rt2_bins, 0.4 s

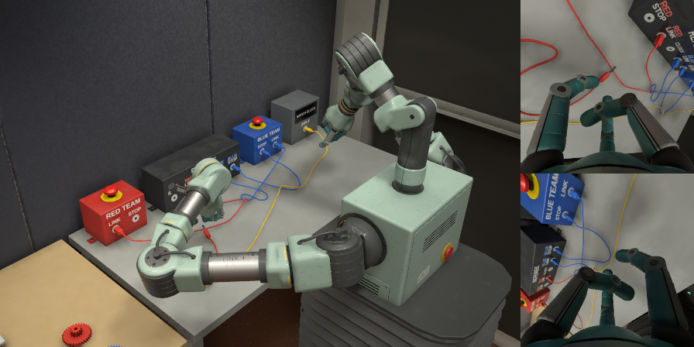R 503 -336 171, 50 0 -87, -87 0 -50, 33, tips 0 28 102, 20 11 146, -19 12 147. L 544 161 107, 48 -24 -84, 75 -38 54, 33, tips 0 -28 103, 20 -11 147, -20 -11 147. Base. Camera -435 976 1027, 58 -62 -53, -73 -68 1

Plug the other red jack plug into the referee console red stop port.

0 129 127 127 128 128 128 196 128 128 128 128 128 128 128 128 128 129 127 128 128 128 128 196 128 128 128 128 128 128 128 128 128 108 118 128
